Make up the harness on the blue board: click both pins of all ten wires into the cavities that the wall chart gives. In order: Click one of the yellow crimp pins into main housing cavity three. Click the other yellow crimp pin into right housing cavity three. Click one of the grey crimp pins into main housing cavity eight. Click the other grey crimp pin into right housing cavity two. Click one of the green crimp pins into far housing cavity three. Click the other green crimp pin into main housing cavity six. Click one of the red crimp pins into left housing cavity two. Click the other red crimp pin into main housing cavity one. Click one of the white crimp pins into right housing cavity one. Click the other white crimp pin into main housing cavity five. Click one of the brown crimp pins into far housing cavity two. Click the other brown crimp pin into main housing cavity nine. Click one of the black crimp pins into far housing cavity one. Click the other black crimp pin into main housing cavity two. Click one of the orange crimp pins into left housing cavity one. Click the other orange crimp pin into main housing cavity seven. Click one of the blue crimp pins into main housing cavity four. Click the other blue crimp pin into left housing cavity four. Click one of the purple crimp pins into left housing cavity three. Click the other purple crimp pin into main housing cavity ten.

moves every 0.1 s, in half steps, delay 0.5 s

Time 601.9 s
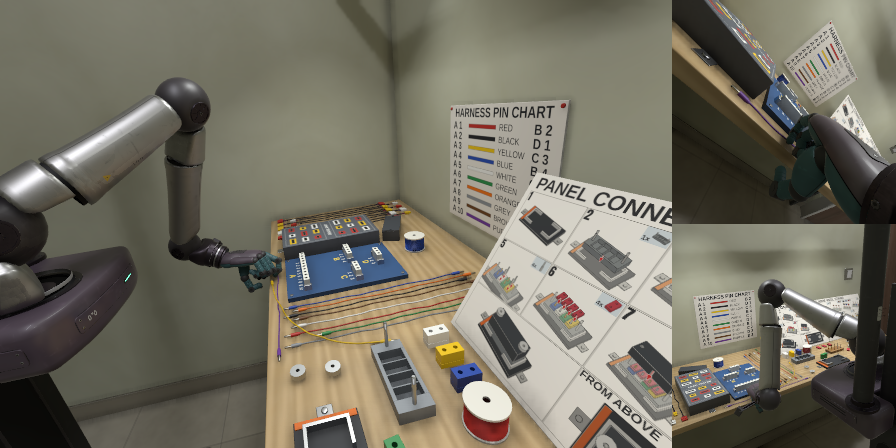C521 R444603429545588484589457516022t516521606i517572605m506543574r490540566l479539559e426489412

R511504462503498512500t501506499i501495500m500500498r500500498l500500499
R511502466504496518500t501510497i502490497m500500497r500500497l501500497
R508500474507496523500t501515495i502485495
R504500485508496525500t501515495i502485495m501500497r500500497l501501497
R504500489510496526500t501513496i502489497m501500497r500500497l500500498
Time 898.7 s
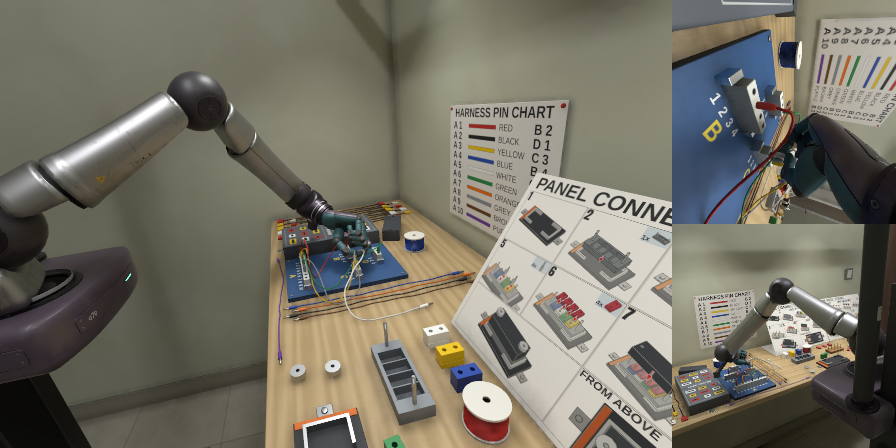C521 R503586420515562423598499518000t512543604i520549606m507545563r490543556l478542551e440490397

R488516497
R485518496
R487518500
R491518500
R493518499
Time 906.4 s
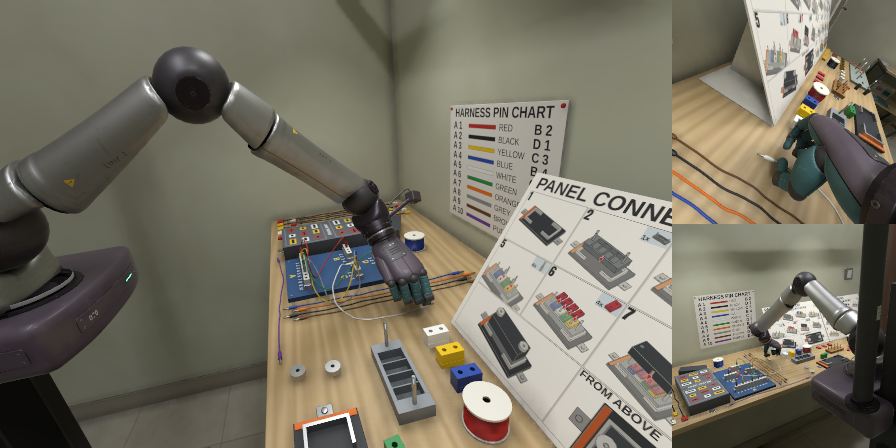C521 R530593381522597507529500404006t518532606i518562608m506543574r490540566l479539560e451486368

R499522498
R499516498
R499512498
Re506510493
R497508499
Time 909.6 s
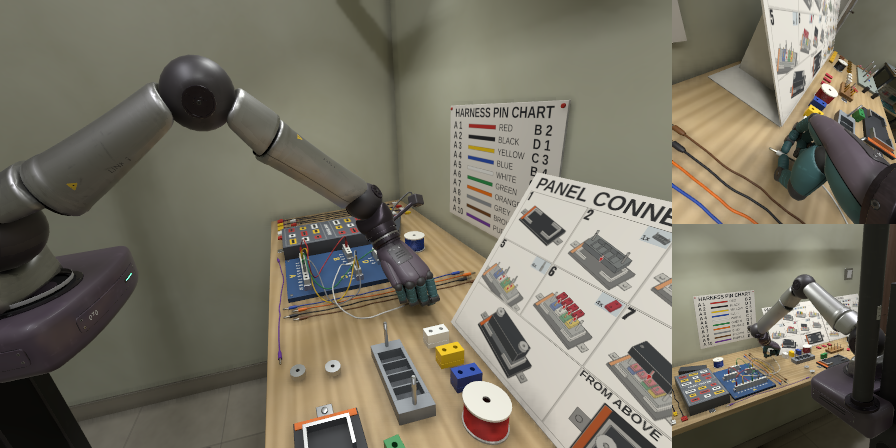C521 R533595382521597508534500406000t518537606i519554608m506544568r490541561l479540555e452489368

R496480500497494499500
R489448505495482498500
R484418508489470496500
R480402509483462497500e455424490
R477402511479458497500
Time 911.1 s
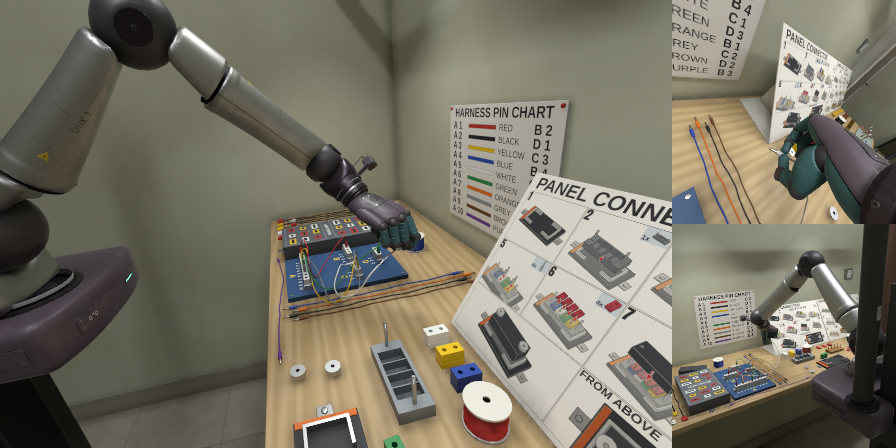C521 R523568388522597493571479432000t518538606i519553608m506545563r490543556l478542551e436466368

R414494552461472512500
R415494549459472513500
R417494548459474515500
R418494550459476517500
R419494549459478517500
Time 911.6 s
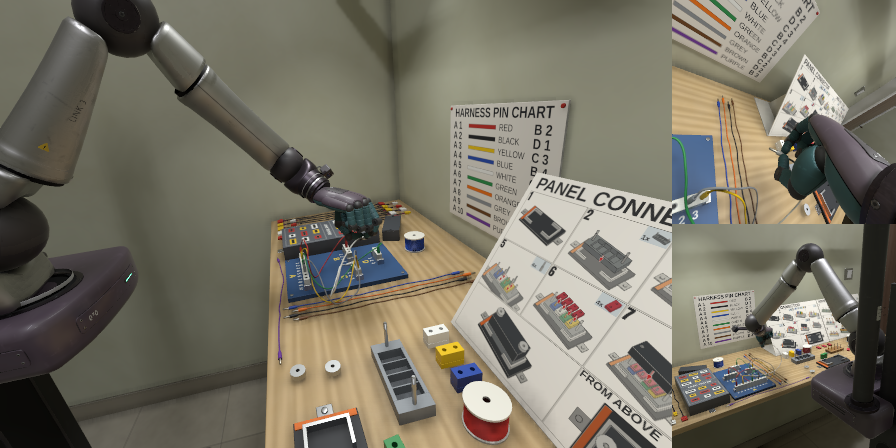C521 R506565398522594474585468458000t518537606i519553608m506545563r490543556l478542551e428461375

R419496549460480519500
R418496548458480520500e490514540
R422504546459482522500
R424514545458482524500
R435532540459484526500
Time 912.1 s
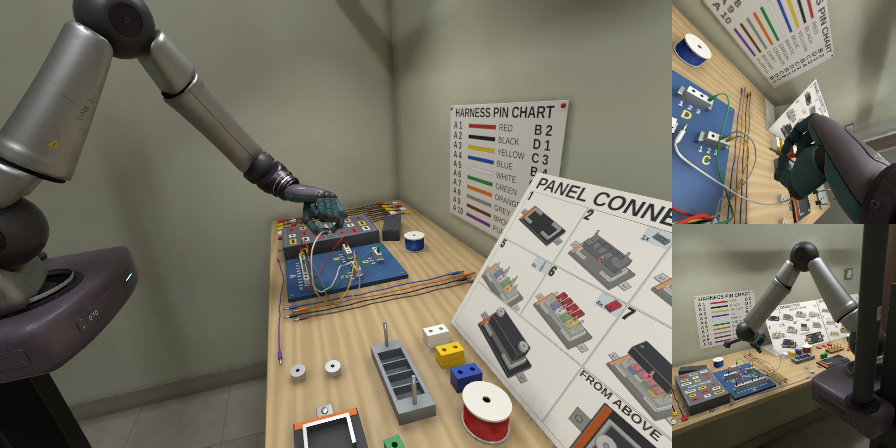C521 R488564408521586453594469486000t518537606i519554608m506545563r490543556l478542551e423460383

R448552531459484526500
R464570522466488523500
R475580512475490516500
R484576508485494511500
R488560503e518548529
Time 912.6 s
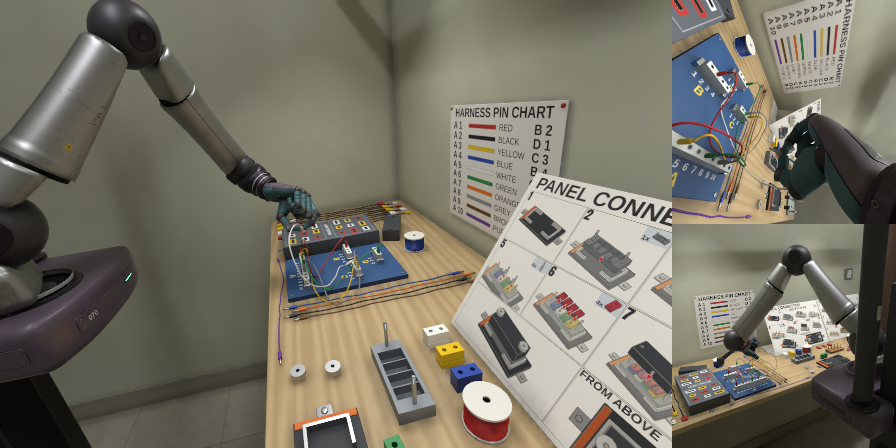C521 R472564417518571432598482507000t518537606i519554608m506545563r490543556l478542551e420463392

R494538501
R497520499
hold
hold
hold
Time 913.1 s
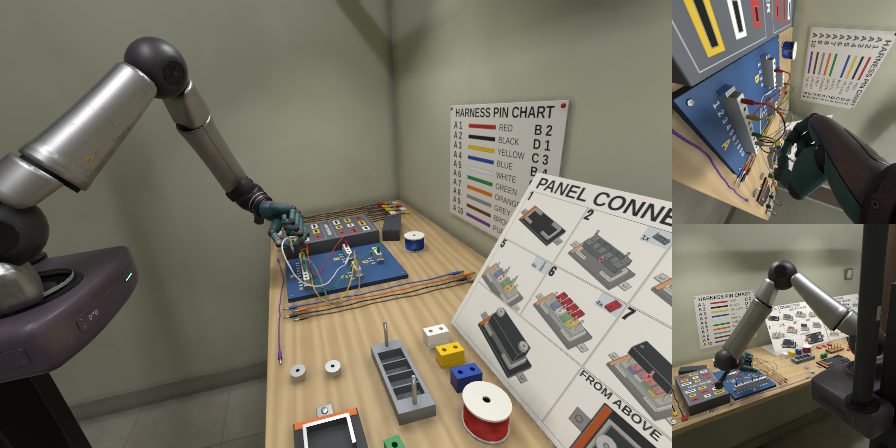C521 R464577422515557419598499518000t518537606i519554608m506545563r490543556l478542551e423475403

hold
hold
hold
R496498497
R499492498501502497500
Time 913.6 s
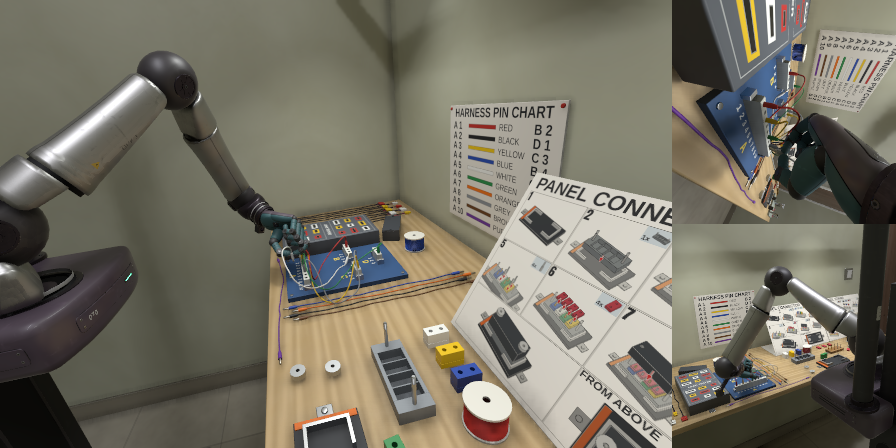C521 R464582422515556418598500518000t518537606i519554608m506545563r490543556l478542551e425479405

R504462500505508491500
R514428502511514481500
R521402501516520473500
R522394500520524468500
R526392499523526465500e477456471
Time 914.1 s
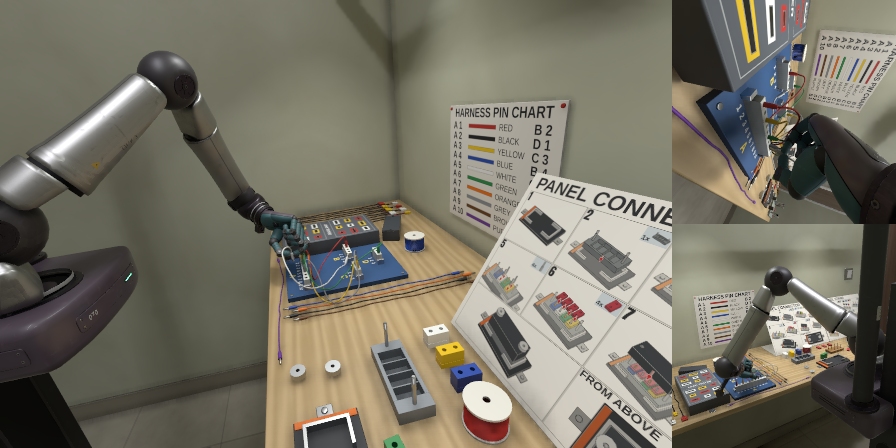C521 R463582422515556419598500518000t518537606i519554608m506545563r490543556l478542551e425479405

R526392499525526464500
R528394498527526463500
R530394497528524465500
R529394495528522465500
R529394495530520466500
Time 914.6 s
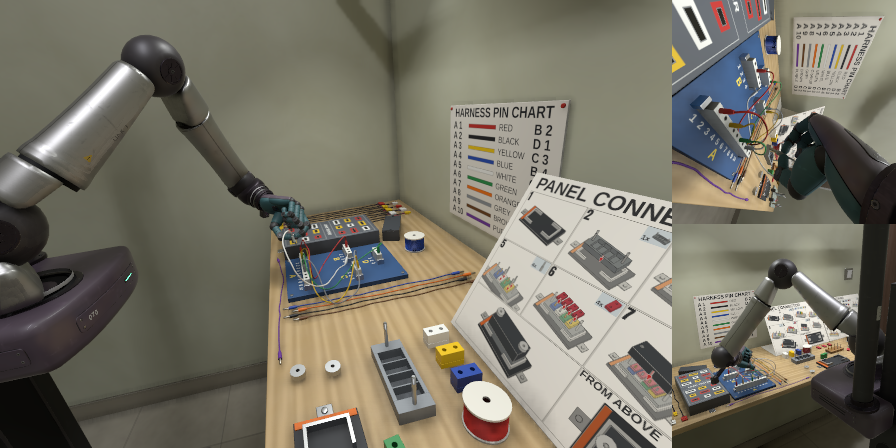C521 R466569423515561422599486508000t518537606i519554608m506545563r490543556l478542551e421472402

R529396495530520466500
R529396495533520467500e482468467
R530398497533520467500
R530398497536520468500
R529400495536518468500
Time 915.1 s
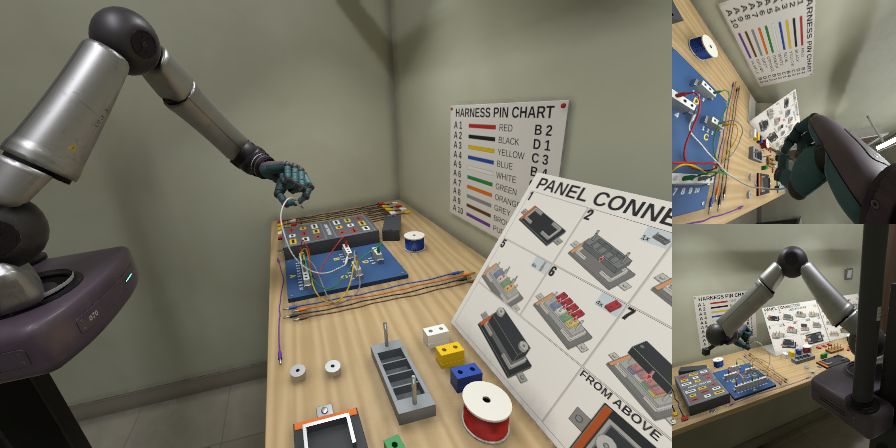C521 R473547424518571432592463485000t518537606i519554608m506545563r490543556l478542551e416463396

R529400495536518469500
R529402495537518471500
R527404496537518471500
R527404496538518473500
R527404496539516475500
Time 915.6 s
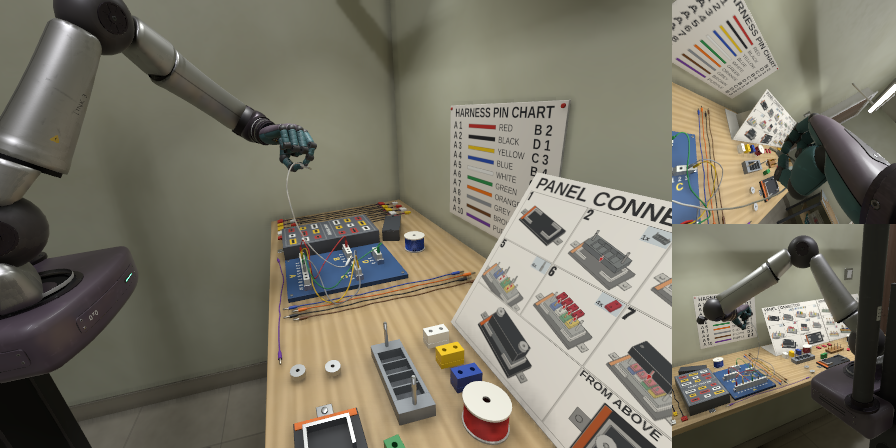C521 R479527424527580446577449462000t518537606i519554608m506545563r490543556l478542551e411455389

R527406496542516476500
R527408496542518476500
R525410497542518476500
R527412496543518478500
R530414493543518479500i502491495e507498486
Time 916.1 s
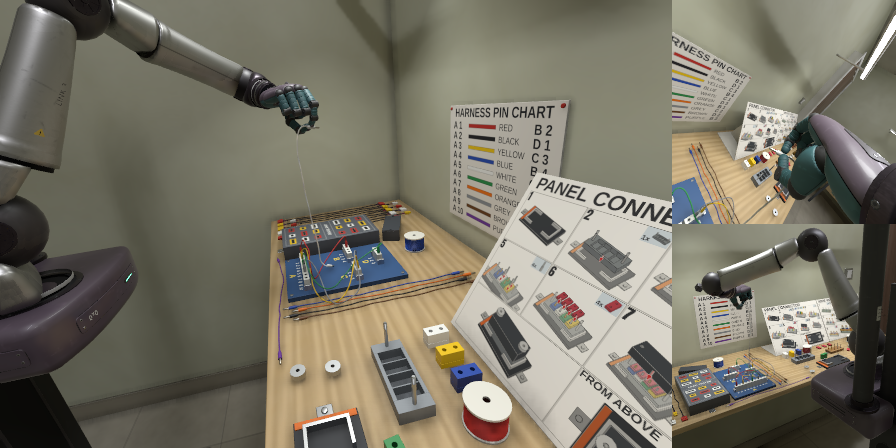C521 R486507424539585464559447439000t518537606i519554608m506545563r490543556l478542551e407451383

R535418486544520481500t501509495i502490494
R543430475543520484500
R552444464543520484500i500491495
R557460453544520486500t501510494i501490493
R561472447542520487500t501509495i500490494m500500499
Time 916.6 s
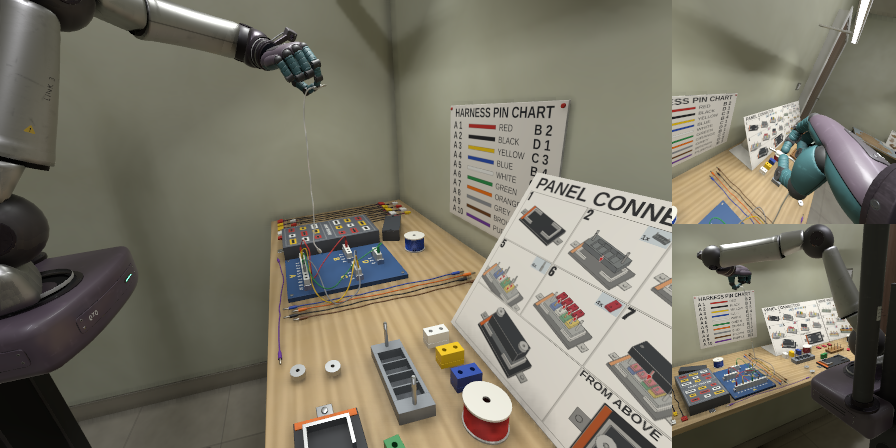C521 R492488425550585484543460419000t518537606i519554608m506545563r490543556l478542551e405449380

R569482436535516490500i497491494
R577490428525510492500t502511494i501489493
R583496419514506496500t502509495i501492494
R586498415
R589500411i502492495
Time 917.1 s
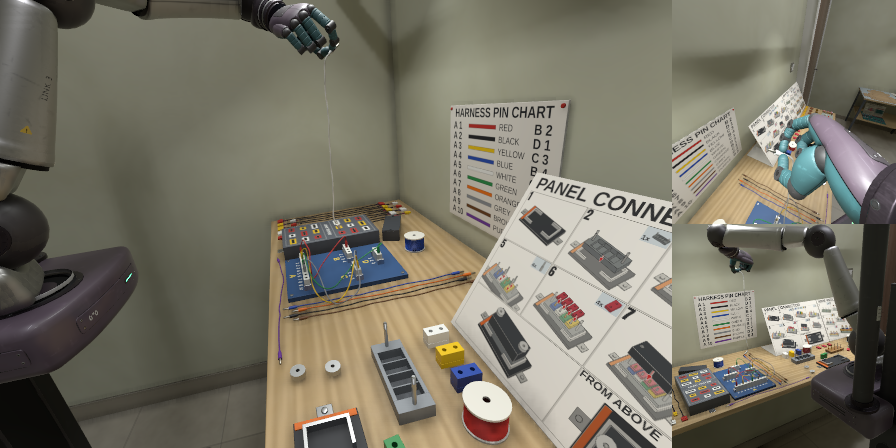C521 R502475421559581503526484405000t518537606i523553609m506545563r490543556l478542551e407449377

R591502412
R591508412
R589518418
R587536428t502511494i500490494
R584556438t502510494i500491494e558538483
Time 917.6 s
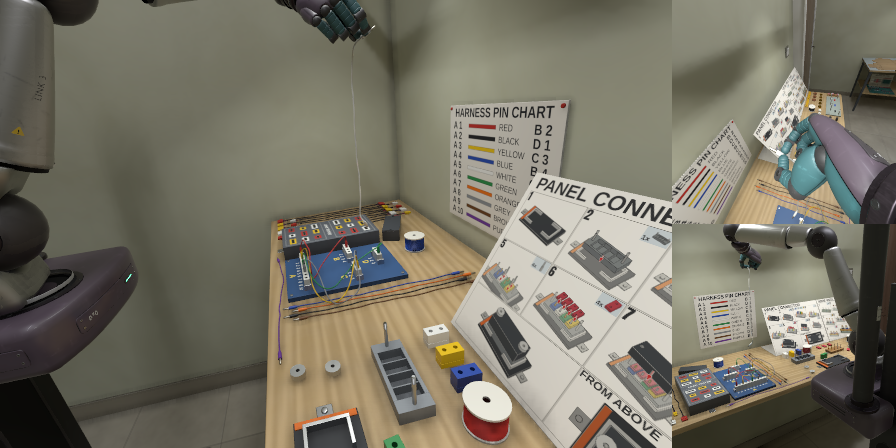C521 R519472407563577512518500402000t517537606i519553608m506545562r490543556l478542551e412450372

R573580459t502509495i500492495
R560590476
R535572490
hold
hold
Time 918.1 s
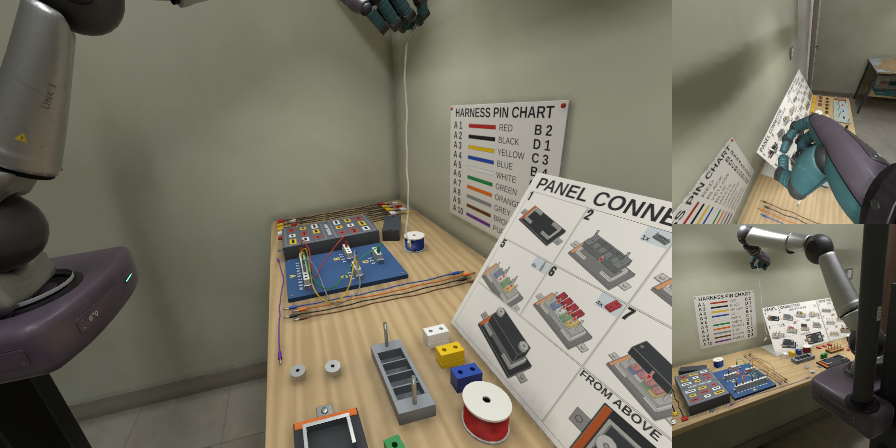C521 R536474392563577512518500402000t518537606i521553608m506545562r490543556l478542551e423455369

hold
hold
hold
hold
R499498498
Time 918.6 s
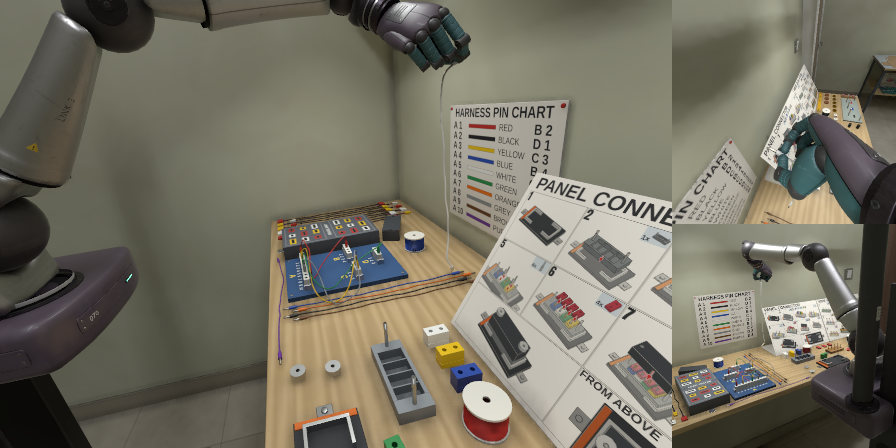C521 R550490386563577512518500402000t518537606i520553608m506545562r490543556l478542551e430461368

hold
hold
hold
hold
hold
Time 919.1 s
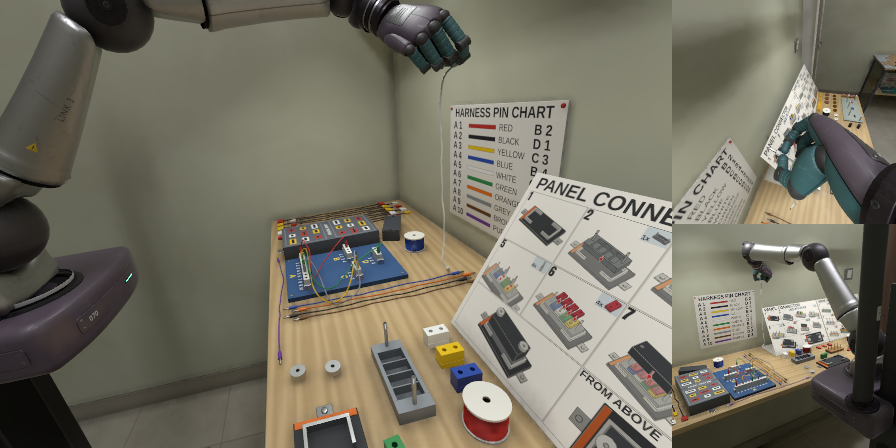C521 R550490386563577512518500402000t518537606i520553608m506545562r490543556l478542551e431461368

hold
hold
hold
hold
hold
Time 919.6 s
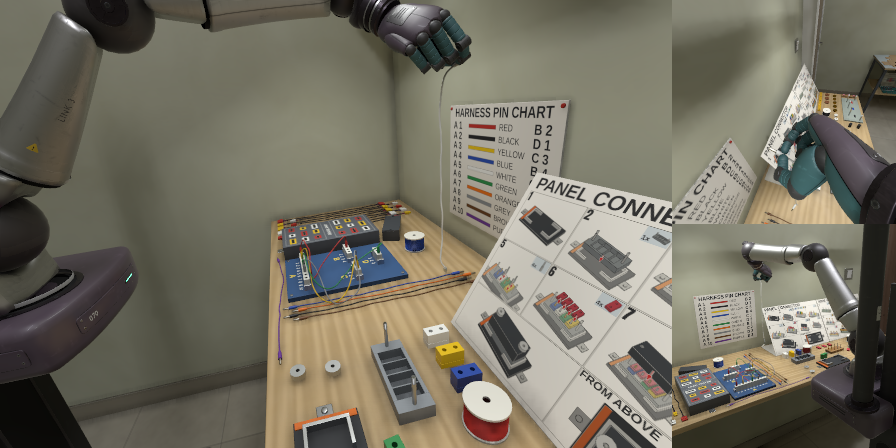C521 R550490386563577512518500402000t518537606i520553608m506545562r490543556l478542551e431461368

hold
hold
hold
R496506497500498500500
R494542496494492501500
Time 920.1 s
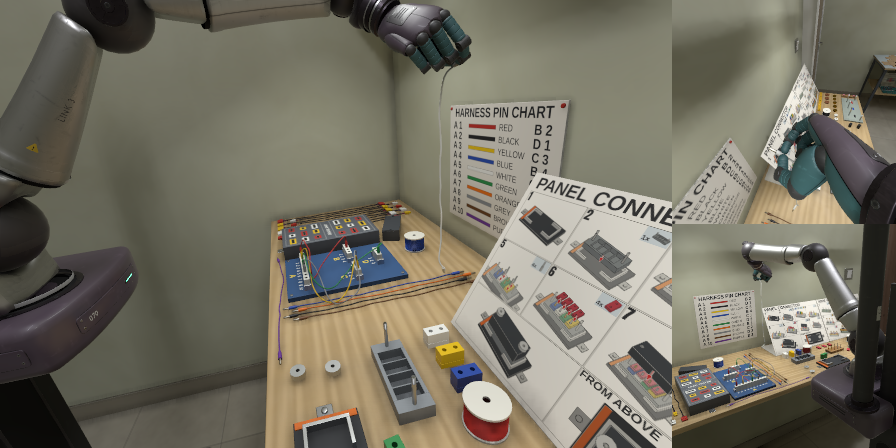C521 R550490386563577512518500402000t518537606i520553608m506545562r490543556l478542551e431461368

R487584495487484502500
R470612492479476503500
R450618488476472505500
R431614484472472507500e457464483
R416606482472472507500t502511493i501491494
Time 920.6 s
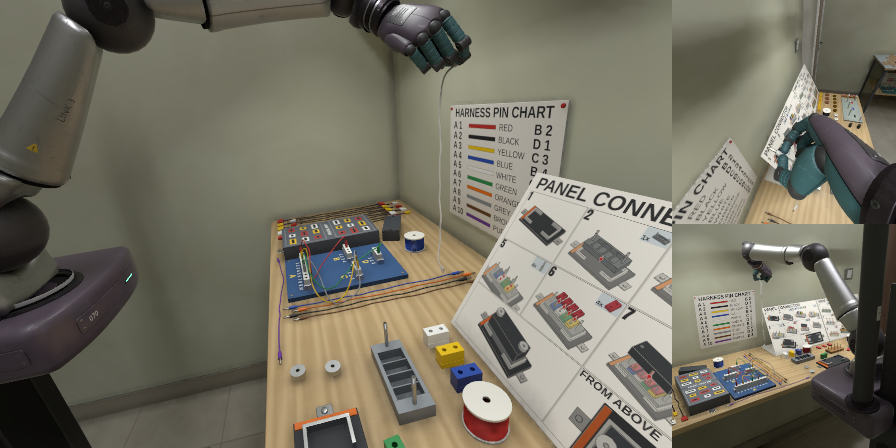C521 R550490386563577512518500402000t518537606i520553608m506545562r490543556l478542551e431461368

R406598480471472509500t502513492i502489493
R398588480469472510500t502515491i501487492
R390580479469474510500t503517489i502486490
R386572479469474510500t503518488i503484489
R382568476468476511500t503519487i503484488
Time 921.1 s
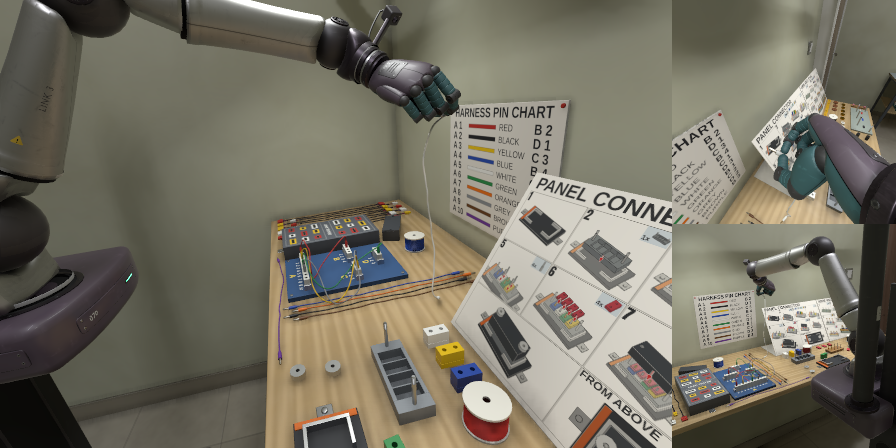C521 R545509385560579511532489406000t518537606i520553608m506545562r490543556l478542551e424455365

R381564477468476511500
R378556476466478512500t503515491i503487492
R373546476466478512500t502511494i501491495r499501499
R371532475465478514500t502510494
R368522474465480514500i502493496
